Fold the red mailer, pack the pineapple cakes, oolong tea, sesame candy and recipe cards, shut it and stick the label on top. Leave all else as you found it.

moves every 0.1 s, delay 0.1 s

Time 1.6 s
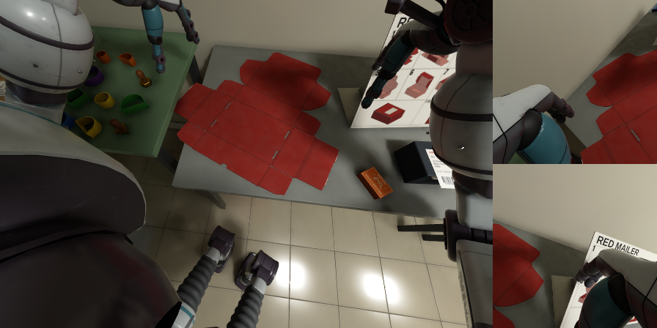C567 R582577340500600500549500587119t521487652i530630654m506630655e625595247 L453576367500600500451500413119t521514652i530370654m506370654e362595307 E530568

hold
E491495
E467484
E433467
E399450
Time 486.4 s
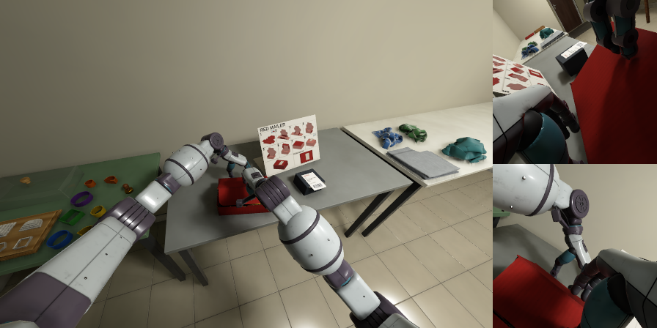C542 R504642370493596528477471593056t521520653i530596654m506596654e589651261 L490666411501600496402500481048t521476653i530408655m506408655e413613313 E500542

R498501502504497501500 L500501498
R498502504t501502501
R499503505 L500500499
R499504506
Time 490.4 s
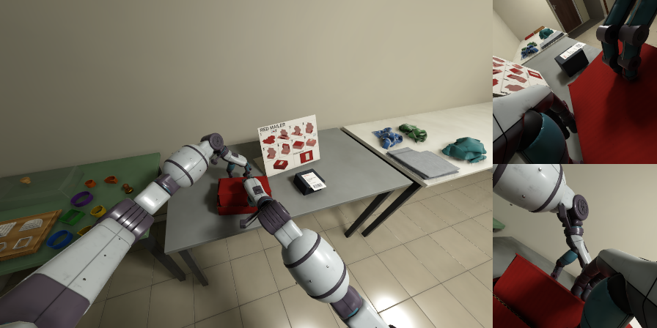C542 R503652370487588546477452585057t522518654i529596654m506596654e593654243 L490665410501600496402500481047t521476653i529408655m506408655e412613312 E500542

R499496501487500496500t498503500
R499496500487500496500
R499497499487500496500t501501499
R499498500487499496500
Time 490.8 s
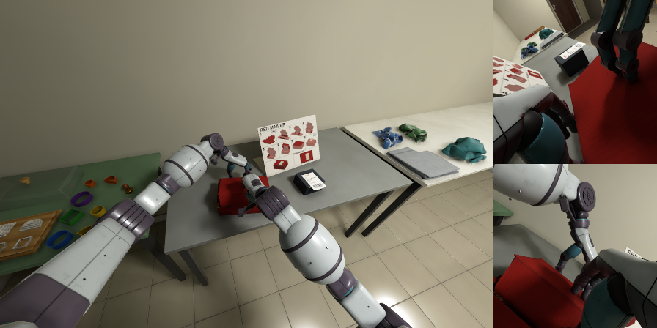C542 R503650369492596528475471592056t520521654i530597654m506597654e591651257 L490666410501600496402500481047t522476653i529408655m506408655e412613312 E500542

R499499501488499497500
R500499500488500497500m500498500
R500501500490500497500t500499500i500498500
R499501500491500497500m500497500
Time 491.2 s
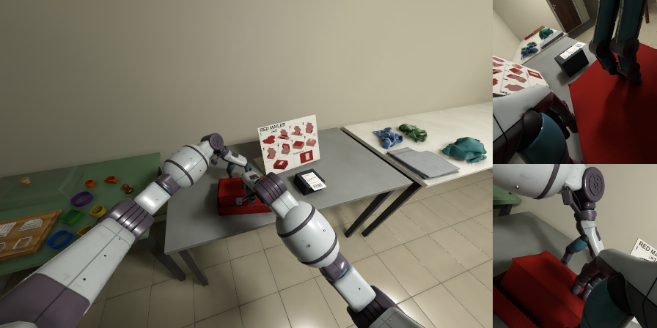C542 R503650369496599513473487595056t521521653i530596654m506597655e588649266 L490666410501600496402500481047t522476653i529408655m506408655e412613312 E500542

R499503499493500498500 Lt500500501
R500503499494500498500i499498500 Lt499500500
R500505499495500499500
R500505499496500499500
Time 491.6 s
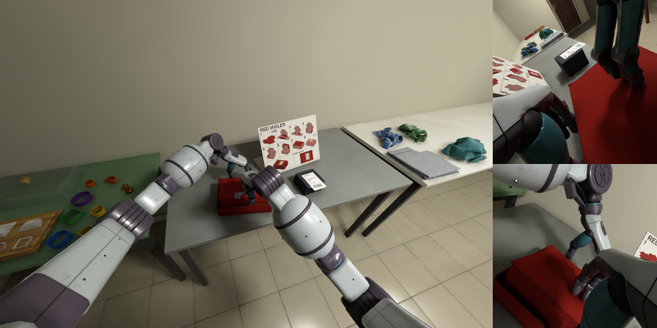C542 R503651368499600505473495596055t521520653i530596655m506596655e586648269 L490666410501600496402500481047t522476654i529408655m506408655e412613312 E500542

R500505499
R500505499
R500506499
R500506499501500500500
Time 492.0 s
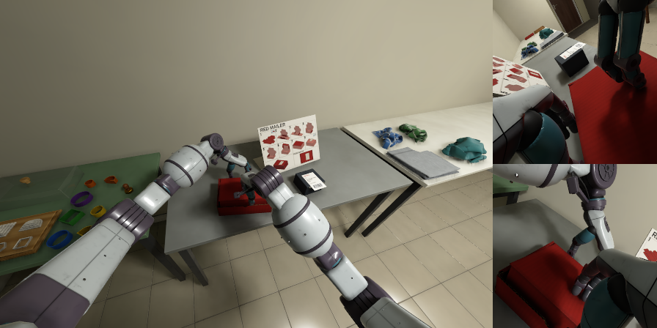C542 R503653368499600503473497596055t521520653i529596655m506595655e585648269 L490665410501600496402500481047t522476653i529408655m506408655e412613312 E500542

R500506498i501499500
R500506498e505500496
R501507498501500501500
R501507499502500501500
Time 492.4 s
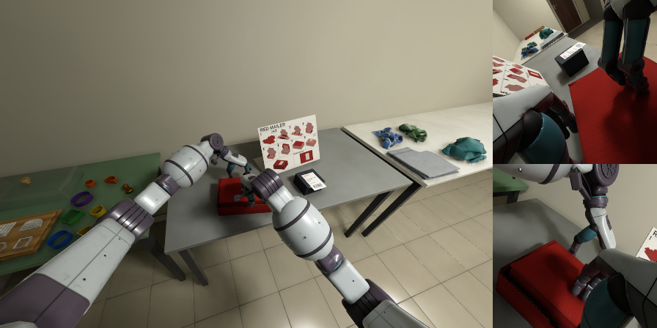C542 R503655368498600504473495596055t521520653i530595655m506595654e587649267 L490665410501600496402500481047t522476653i529408655m506408655e412613312 E500542

R501508498502500501500
R501506499502500500500m501500500
R501505499502500500500
R501505499502500501500
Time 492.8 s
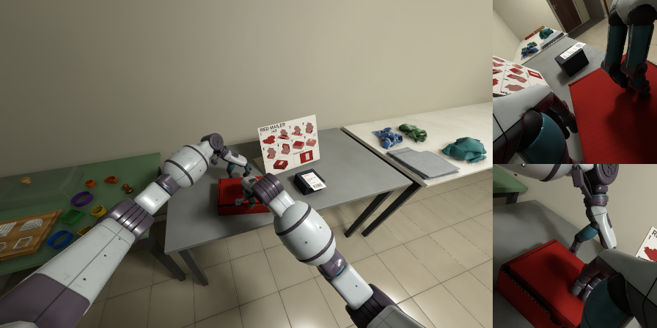C542 R503657367498600507473493596055t521520653i530595655m506595654e588650265 L490666410501600496402500481047t522476653i529408655m506408655e412613312 E500542

R500506499502500501500m500501500
R500506499502500501500i499500500
R499504499502500500500
Rm499500500
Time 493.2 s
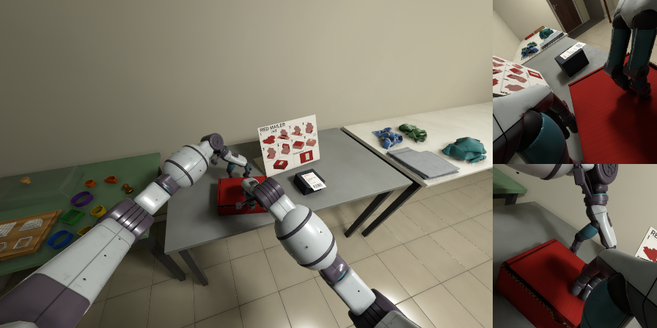C542 R503659367497599510473489596055t521520653i530595655m506596654e589650262 L490666410501600496402500481047t522476653i529408655m506408655e412613312 E500542

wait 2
Ri500501500m500501500
R500502500
R500503500
R500504500
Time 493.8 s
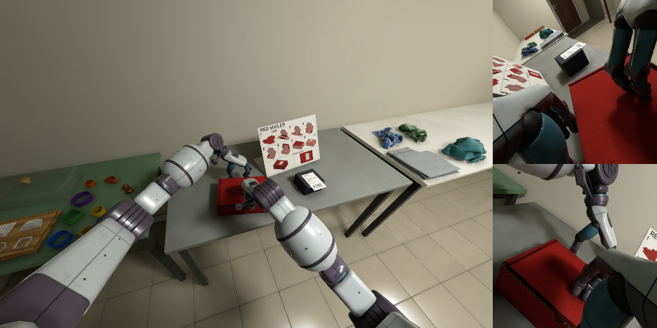C542 R503659367497599511473489596055t521520653i529595654m506596654e589651261 L490666410501600496402500481047t522476653i529408655m506408655e412613312 E500542

R500504500
R500504501i501501501
Rm500500501
R500500500500500500500
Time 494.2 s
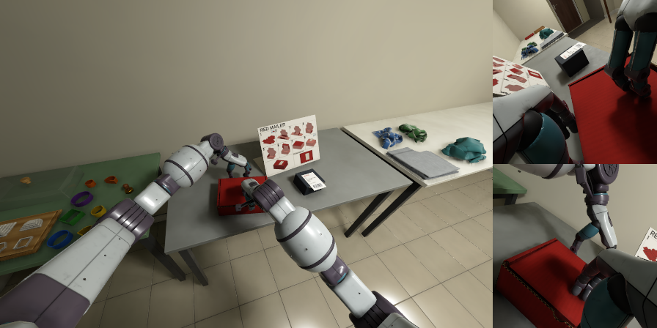C542 R503660367497599512473488596055t521520653i530595655m506596654e589651261 L490666410501600496402500481047t521476653i529408655m506408655e412613313 E500542

hold
Rm500499500
Ri500500499
R500501500499500500500
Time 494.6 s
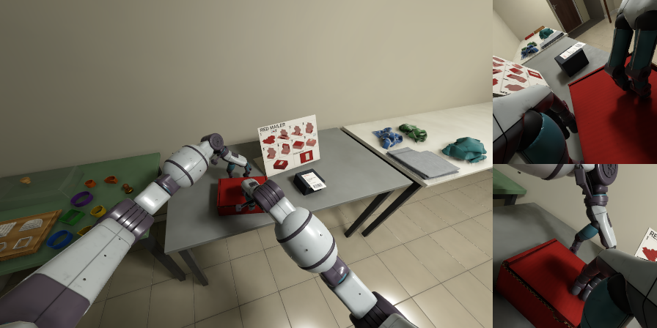C542 R503660367497599512473488596056t521520653i530596655m506596655e589651260 L490666410501600496402500481047t521476653i529408655m506408655e412613312 E500542

hold
hold
R500499501
R500496501m500499499
R500493501
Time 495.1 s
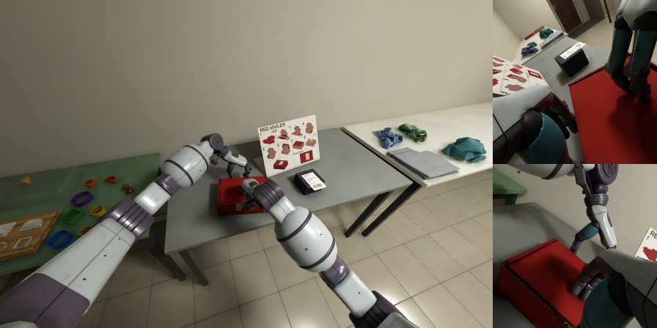C542 R503659367497599511473488596055t521520653i530596654m506596655e589651261 L490666410501600496402500481047t521476653i529408655m506408655e412613312 E500542

R500491500
R500490500m500501500
R500490500
R500489501
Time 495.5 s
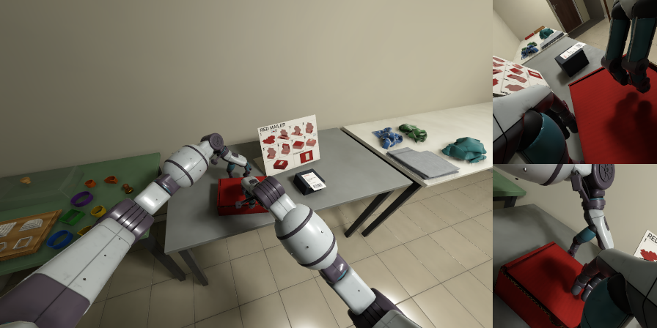C542 R503656367497599511473488596055t521520653i530596654m506596654e589650262 L490666410501600496402500481047t521476653i529408655m506408655e412613312 E500542

R501489501
R501491500
hold
R500500500
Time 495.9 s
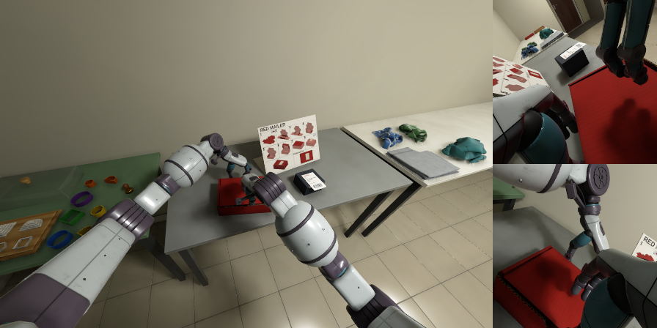C542 R503652367497599511473488596056t521520653i530596654m506596654e588650264 L490666410501600496402500481047t521476653i529408655m506408655e412613312 E500542

hold
R500500500t500501500i500499500m500499500
R508498498502499501500t500505500i500495500m500496500
R517497496505499503500t500508500i500492500m500493500
R524496495507499504500t500511500i500490500m500490500
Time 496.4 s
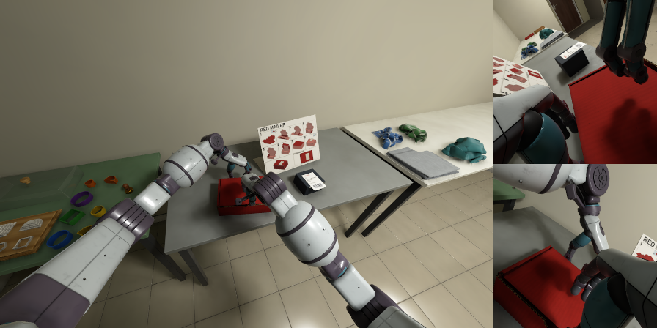C542 R504652367496599512473488595053t521521653i530595654m506595654e590649264 L490666410501600496402500481047t521476653i529408655m506408655e412613312 E500542

R525496495507498504500t500501500i499500500m500501500
R524496496507498503500t501506499i500496499m500499500
R523497496507498503500t500499500i500498500m500499500
R523497495507498504500t500503500
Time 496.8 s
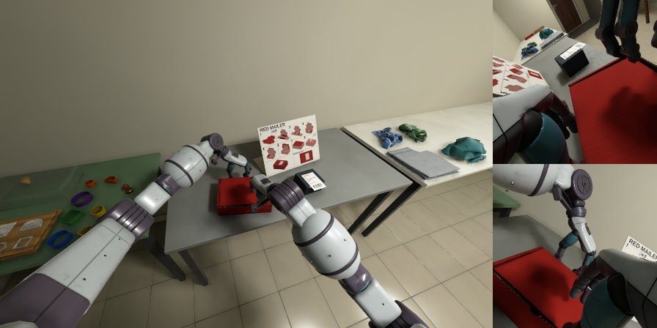C542 R515649365490597523471476593039t521530653i530587654m506590654e603648252 L490665410501600496402500481047t521476653i529408655m506408655e412613312 E500542

R524497495507498504500t500502501i500497501m500496501
R524498495507499504500m500496500
R524499496507499504500t500506499i500496499m500498500
R524501497507498504500t500501500i500499500m500499500
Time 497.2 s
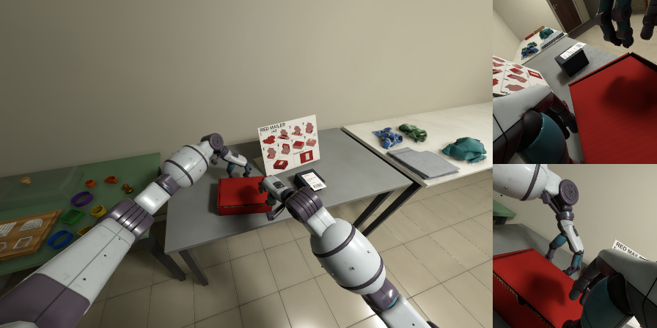C542 R524648364484594532471465589032t522532653i530583655m506585654e613645241 L490666410501600496402500481047t521476653i529408655m506408655e412613312 E500542

R525502499508498504500m500499500
R525503499508498505500
R525505498508498505500
R525505499509498505500
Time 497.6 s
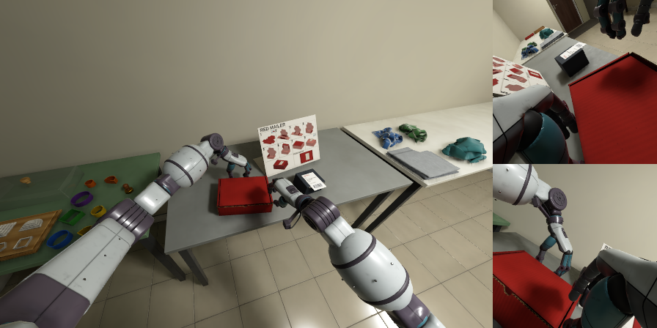C542 R534648363478588541471454584030t521533653i530583655m506584654e624640230 L490666410501600496402500481047t521476653i529408655m506408655e412613312 E500542

R526505499509498505500
R526505499508498504500
R526506499508498504500
R525506499509498505500
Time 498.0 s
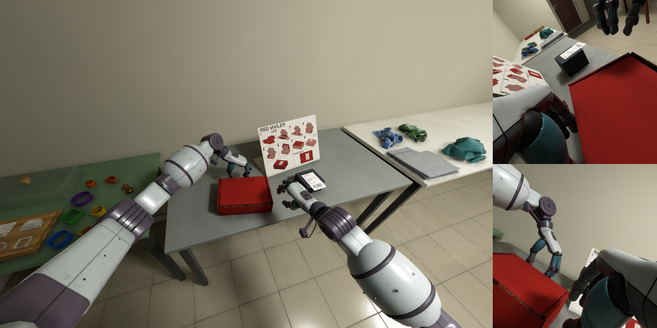C542 R543650363472582549471444578030t521533653i530583655m506583654e630635222 L490666410501600496402500481047t521476653i529408655m506408655e412613312 E500542

R526507499509498505500
R525507499509498505500
R526506499508498504500
R525506500508498504500
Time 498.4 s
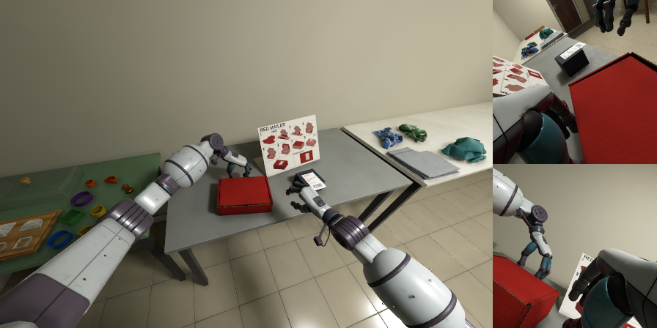C542 R553652363465573558473433569030t521533653i530583655m506583654e637629215 L490666410501600496402500481047t521476653i529408655m506408655e412613312 E500542

R525506500508498505500
R524507500509498505500
R525507500509498505500
R525507500508498504500
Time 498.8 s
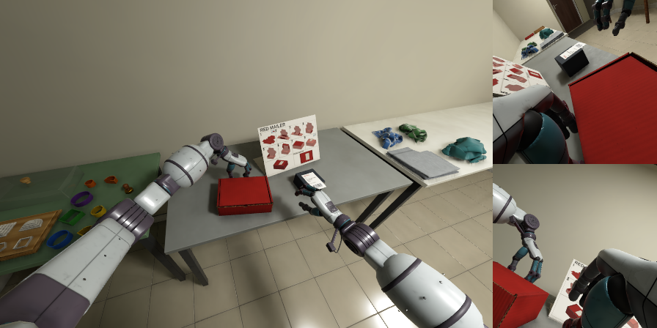C542 R563653363459563565476423559030t521533653i530583655m506583654e642623212 L490666410501600496402500481047t521476653i529408655m506408655e412613312 E500542

R525506500508498504500
R524506500508498504500
R524506500508498505500
R525506501508498505500
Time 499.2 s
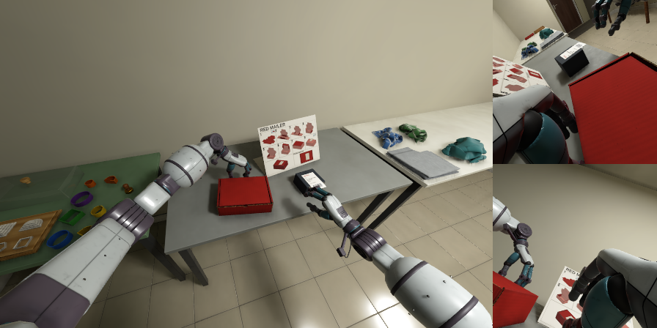C542 R573655363453553571479415549030t521533653i530583655m506583654e645619212 L490666410501600496402500481047t521476653i529408655m506408655e412613312 E500542

R525507501508498504500
R523507502508498504500
R521508503508498504500
R520508506507498504500
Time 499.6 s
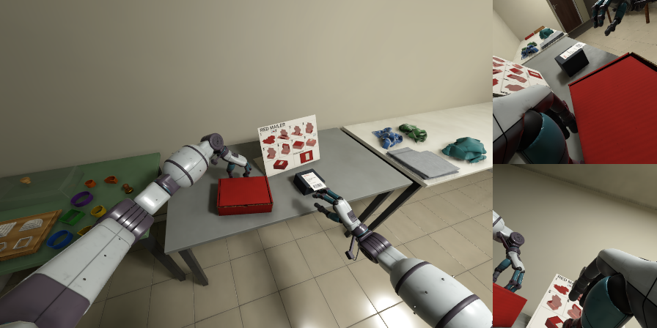C542 R583657363448541575483409538030t521533653i530583655m506583654e646619215 L490666410501600496402500481047t521476653i529408655m506408655e412613312 E500542

R518507509507499504500
R517506511506499503500
R515507512506499503500
R515506513506499503500
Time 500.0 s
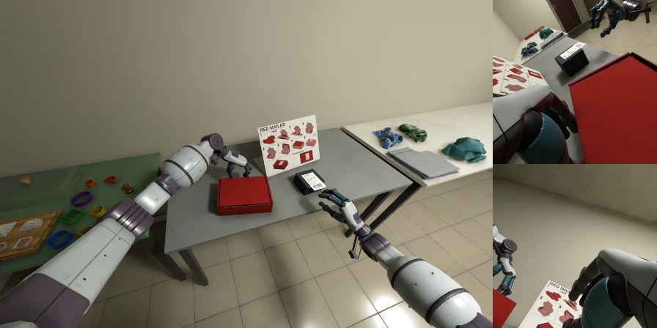C542 R591660366444530577488405528030t521533653i530583655m506583654e643622220 L490666410501600496402500481047t521476653i529408655m506408655e412613312 E500542

R514508513505498503500
R515507514505498503500
R514507515505499503500
R514508514505499503500
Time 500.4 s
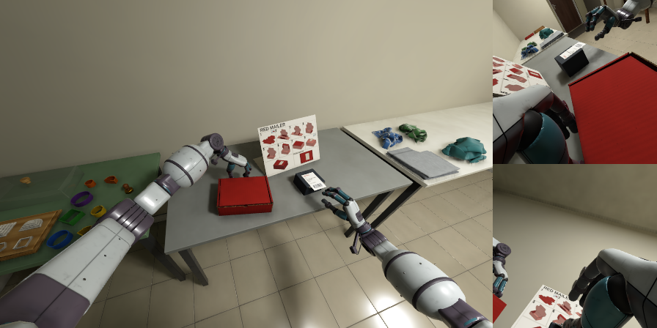C542 R597662372441521578491402520030t521533653i530583655m506583654e639626229 L490666410501600496402500481047t521476653i529408655m506408655e412613312 E500542

R514506514505499503500
R515507514505499503500
R513508513505499503500
R509505509
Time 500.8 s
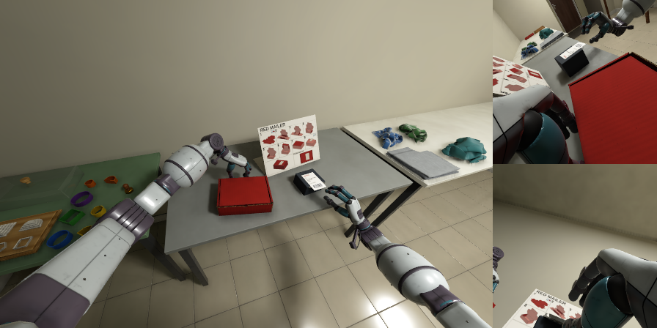C542 R603664377439512578496401512030t521533653i530583655m506583654e634630239 L490666410501600496402500481047t521476653i529408655m506408655e412613312 E500542

hold
hold
hold
R500500500501500500500
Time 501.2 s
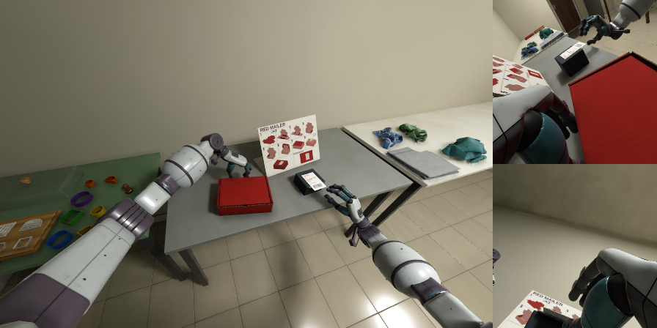C542 R605666380438509578497400509030t521533653i530583655m506583654e631631244 L490666410501600496402500481047t521476653i529408655m506408655e412613312 E500542

hold
R499501502500500500500
R496501505
R494500508
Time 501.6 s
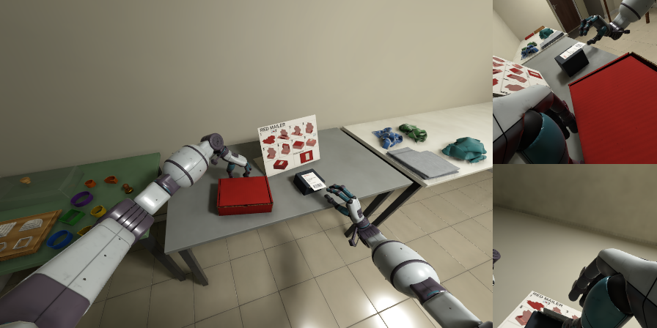C542 R605666380438509578497400509030t521533653i530583655m506583654e631632244 L490666410501600496402500481047t521476653i529408655m506408655e412613312 E500542

R493501509
R492501509
R492502509
R492501508
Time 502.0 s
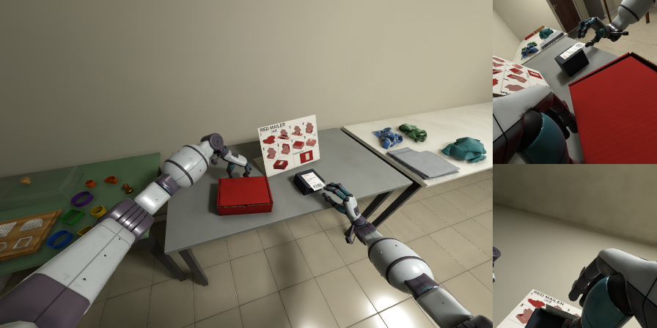C542 R602666384438509578497400509030t521533653i530583655m506583654e628633248 L490666410501600496402500481047t521476653i529408655m506408655e412613312 E500542

R493501508
R493500509
R493500510
R494500508
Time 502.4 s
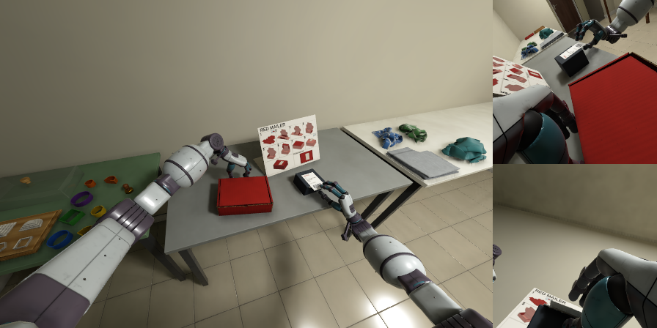C542 R599666387438509578497400509030t521533653i530583655m506583654e627634250 L490666410501600496402500481047t521476653i529408655m506408655e412613312 E500542

hold
hold
R500500500
hold
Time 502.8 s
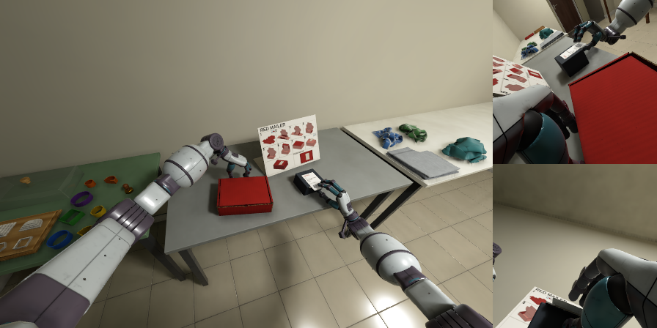C542 R598666389438509578497400509030t521533653i530583655m506583654e625634252 L490666410501600496402500481047t521476653i529408655m506408655e412613312 E500542

Rt500503500i500496500m500497500
Rt500505500i500494500m500495500
Rt500505500i500494500
Rt500505500i500494500m500495500
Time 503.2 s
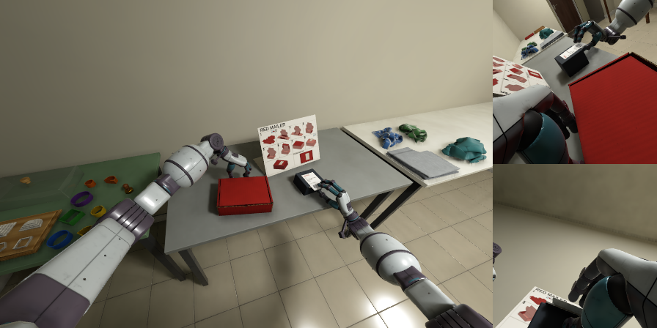C542 R598666389438509578497400509025t522535653i530580655m506581654e625634252 L490666410501600496402500481047t521476653i529408655m506408655e412613312 E500542

Rt500505500i500494500m500495500
Rt500504500i500494500m500495500
Rt500505500i500493500m500495500
Rt500505500i500493500m500495500
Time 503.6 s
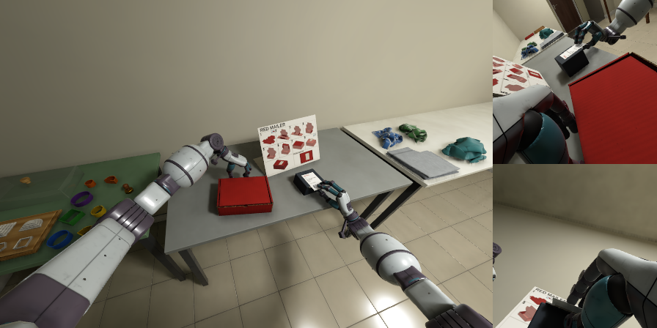C542 R598666389438509578497400509011t522541653i530572655m506574654e625634252 L490666410501600496402500481047t521476653i529408655m506408655e412613312 E500542

Rt500505500i500497499m500495500
Rt500505500i500499499m500495500
Rt500505500m500499500
Rt499505500
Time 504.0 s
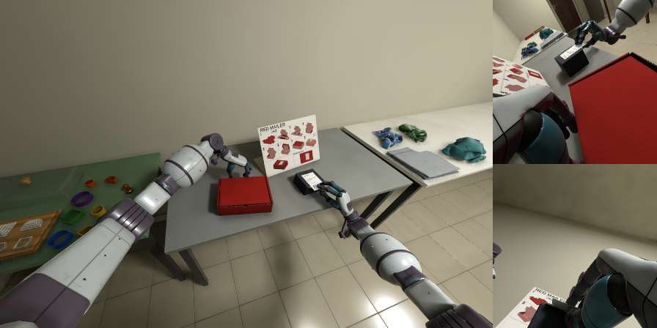C542 R598666389438509578497400509003t522547653i530569655m506570655e625634252 L490666410501600496402500481047t521476653i529408655m506408655e412613312 E500542

Rt500502499i500496499m500498499
R500501500t500505498i499493498m500496499
Rt501508496i499491497m500495498
Rt501509496i499491497m500495498
hold
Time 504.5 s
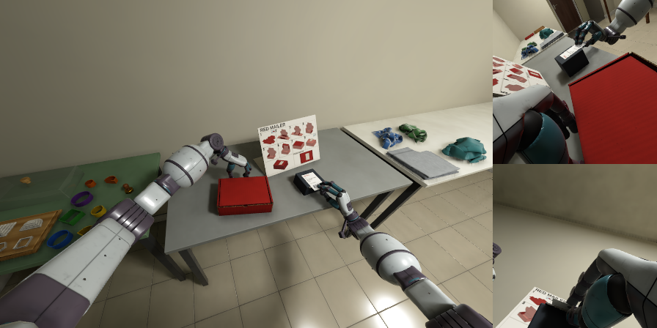C542 R598666389438509578497400509000t521551652i529568655m505569655e625634252 L490666410501600496402500481047t521476653i529408655m506408655e412613312 E500542

hold
R501500500
R501499500498500499500
R500498500
R500496499497500499500
R500496499497500499500
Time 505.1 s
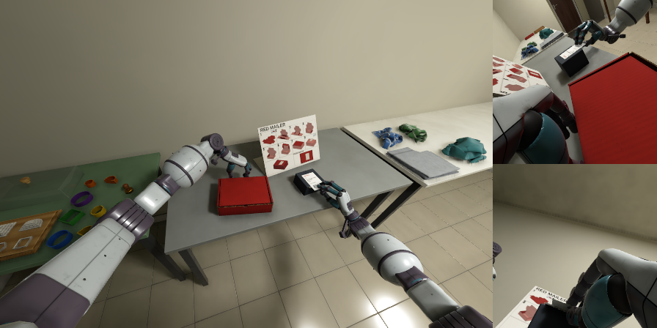C542 R598665389438510578496401510000t521551652i529567655m505568654e627633251 L490666410501600496402500481047t521476653i529408655m506408655e412613312 E500542

R500494499497500499500
R501494499496500498500
R500493499496500498500
R500493499497500498500
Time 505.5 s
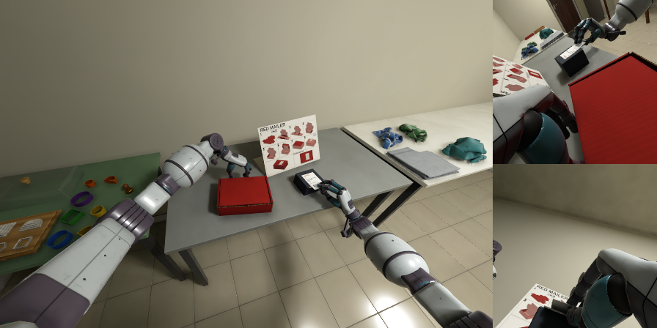C542 R597663389439516577494401516000t521550652i529567654m505567654e631631247 L490666410501600496402500481047t521476653i529408655m506408655e412613312 E500542

R501493499497500499500
R501493499497500499500
R500493500497500499500
R500493500497500499500
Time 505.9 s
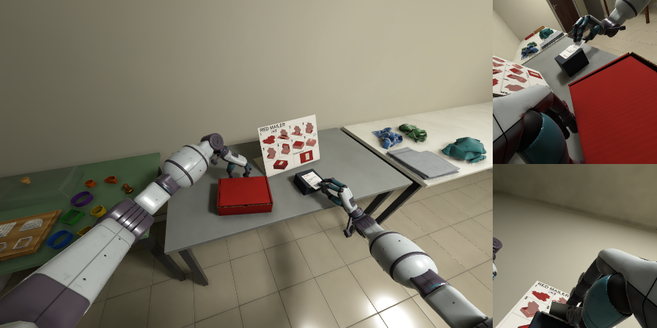C542 R598661389439520577493402520000t521551652i529566654m505567654e634629245 L490666410501600496402500481047t521476653i529408655m506408655e412613312 E500542

R500494500497500499500t501505499i500496499m501499500
hold
R500499500
Ri500496498m500498499
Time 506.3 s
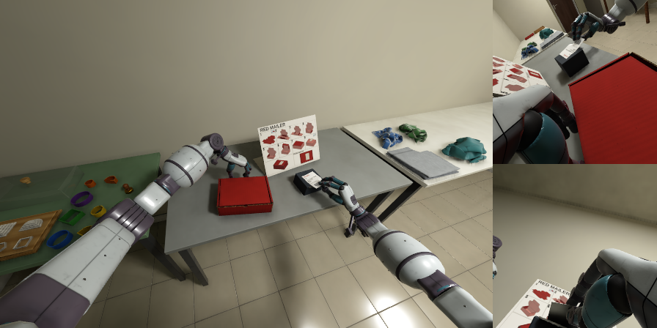C542 R598659389439524576491403524000t521551652i529566655m506568655e637627244 L490666410501600496402500481047t521476653i529408655m506408655e412613312 E500542

hold
R500499500
R500497500
R500495500
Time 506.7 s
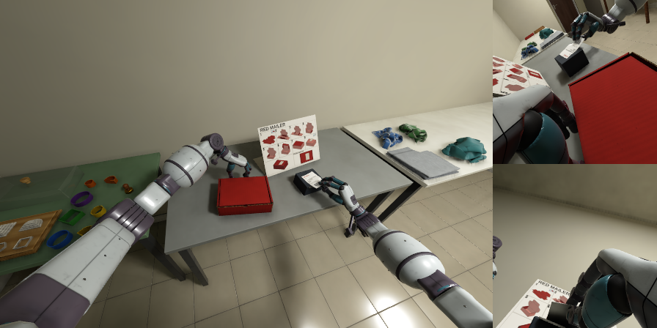C542 R597659389439524576491403523000t521551652i530566654m506568654e637626243 L490666410501600496402500481047t521476653i529408655m506408655e412613312 E500542

R500493500
R500492500
R500491501
R500490501
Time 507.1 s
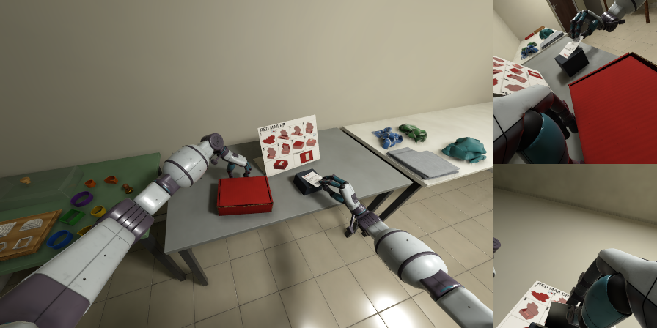C542 R597656389439524576491403523000t521551652i530567654m506568654e638625243 L490666410501600496402500481047t521476653i529408655m506408655e412613312 E500542

R500489501
R500488500
R500486500
R500486500
